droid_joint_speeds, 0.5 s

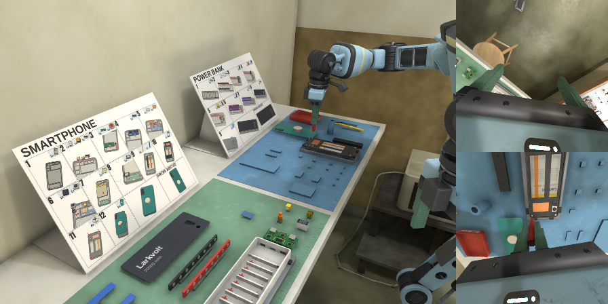R joints 71 66 -53 111 -104 95 -131, 436 -380 919, 0 0 -100, 18 98 0, 11. L joints 124 93 -90 138 -81 99 -119, 290 389 1041, 0 0 -100, -25 97 0, 110. Torso joints 455. Base. Camera 530 855 1418, 16 -87 -46, -98 -17 0

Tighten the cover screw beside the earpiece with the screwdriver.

[-0.04, -0.03, 0.07, 0.00, -0.02, 0.04, 1.85, 0.94, 0.00, 0.00, 0.01, 0.00, 0.00, 0.00, 0.00, 0.00, -0.001, 0.000, 0.000, 0.000]
